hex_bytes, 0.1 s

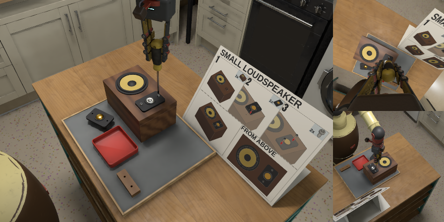R -27 498 682, 0 100 0, 92 0 -40, 30. Camera 803, 0 74 67, 100 0 0

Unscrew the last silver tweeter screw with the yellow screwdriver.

7FE81080180D815AA8D6A
